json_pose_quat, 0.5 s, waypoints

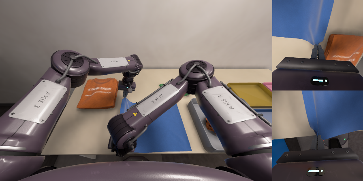R 236 83 116, 13 21 -97, -8 -97 -22, 2. L 560 82 117, -7 21 -98, -9 97 21, 2. Base. Head 0 50. Camera 133 1 686, 64 0 -77, 0 -100 0
{"right": {"position": [0.236, 0.083, 0.116], "rotation": [0.108, -0.991, 0.049, -0.058], "gripper": 0.002}, "left": {"position": [0.560, 0.082, 0.117], "rotation": [0.031, 0.047, -0.993, -0.105], "gripper": 0.002}, "base": [0.000, 0.000, 0.000], "head": [0.001, 0.874]}

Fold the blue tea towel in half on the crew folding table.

{"right": {"position": [0.235, 0.085, 0.116], "rotation": [0.107, -0.991, 0.049, -0.057], "gripper": 0.000}, "left": {"position": [0.560, 0.084, 0.117], "rotation": [0.031, 0.047, -0.993, -0.104], "gripper": 0.000}, "base": [0.000, -0.019, 0.000]}
